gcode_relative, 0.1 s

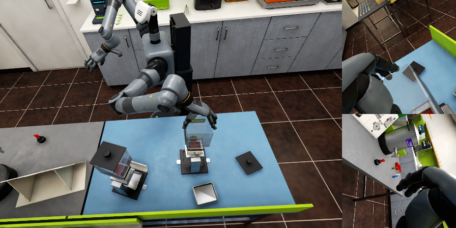R 477 -48 1018, 54 -25 -80, 66 72 22, 86, tips 16 -4 124, 28 98 125, 6 98 124, -17 98 121. L -41 641 1093, 6 15 -99, 99 -16 4, 96, tips 16 15 121, 30 -111 121, 6 -107 124, -18 -107 121. Base. Camera 118 1032 1707, -7 -62 -78, -98 20 -7

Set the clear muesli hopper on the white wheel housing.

T1 G91 G1 X0.0 Y0.0 Z0.0 A0.0 B0.0 C0.0 S85.8
T2 G91 G1 X2.1 Y1.8 Z-0.4 A0.0 B0.0 C0.0 S92.6
